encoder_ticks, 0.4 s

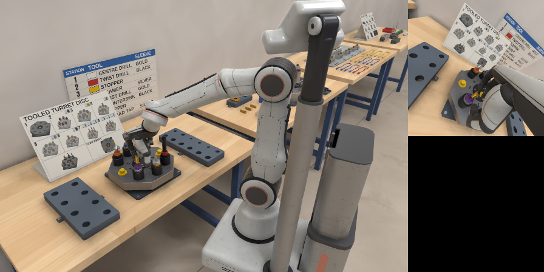R joints -4 -7 127 -45 37 46, 558 -11 142, -1 -1 -100, 90 -43 0, 22, tips 24 36 154, 24 97 156, 9 62 99, -14 58 85, -31 58 76. Torso joints 449. Base. Camera -131 803 855, 39 -78 -50, -89 -45 1
1998,1966,3496,1539,2470,2568,22,24,36,154,24,97,156,9,62,99,-14,58,85,-31,58,76,449,0,0,2048

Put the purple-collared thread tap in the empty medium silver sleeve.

1992,1834,3479,1594,2626,2405,22,24,37,155,24,98,155,9,62,105,-14,58,90,-30,56,84,449,0,0,2048
